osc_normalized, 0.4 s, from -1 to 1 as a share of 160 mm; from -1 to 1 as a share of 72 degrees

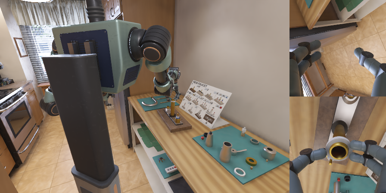R 596 -181 1041, -4 0 -100, 84 -55 -4, 36, tips 0 -27 129, 12 27 132, -12 27 132. L 458 328 1030, 69 13 -72, -71 -8 -70, 60, tips 0 39 145, 12 -38 147, -12 -38 146. Base. Camera -434 -426 1498, 84 40 -37, 42 -91 -5

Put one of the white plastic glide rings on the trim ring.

[0.000, 0.000, -0.035, 0.000, 0.000, 0.000, 0.65, 0.000, 0.000, 0.000, 0.000, -0.008, -0.011, 0.000, 0.000, 0.000, 0.000, 0.000, 0.000, 0.000, 0.000, 0.000, 0.05, 0.000, 0.000, 0.000, 0.000, 0.000, 0.000, 0.000, 0.000, 0.000, 0.000, 0.000, 0.000]
